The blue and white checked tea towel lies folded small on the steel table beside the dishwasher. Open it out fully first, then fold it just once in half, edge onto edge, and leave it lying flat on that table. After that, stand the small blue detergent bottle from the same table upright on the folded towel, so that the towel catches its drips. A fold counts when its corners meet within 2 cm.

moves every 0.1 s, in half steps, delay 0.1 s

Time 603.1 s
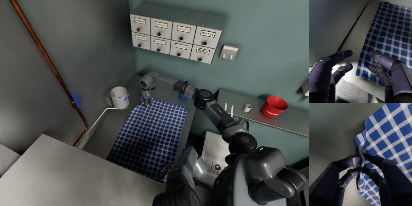C551 R485760469493599511556513419000t522496676i522514676m478512677r478493677e589689418 L517754312439579497498502600044t522532676i522469676m478468676r478532676e517619261

R510458483528500520500
R510462483528500520500
R509466485528500520500
R509468485528498520500
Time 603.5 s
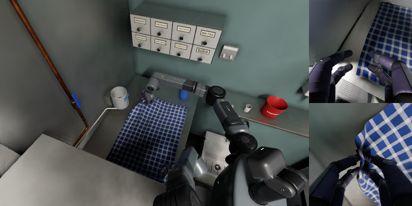C551 R487751466478592532552539424000t522496676i522514676m478511676r478493677e607686421 L517754312439579497498502600044t522532676i522469676m478468676r478532676e517619261

R510468483528498520500
R510468483528500520500
R508468484526500518500
R505476489520500513500
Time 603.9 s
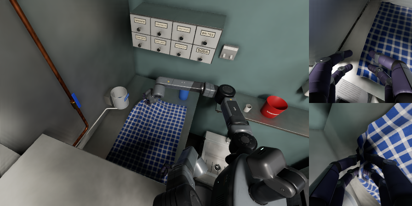C551 R489744464466580549546560434000t522496676i522514676m478511676r478493677e617685421 L517754312439579497498502600044t522532676i522469676m478468676r478532676e517619261

R504484493514500508500
R502492497509500505500
hold
hold
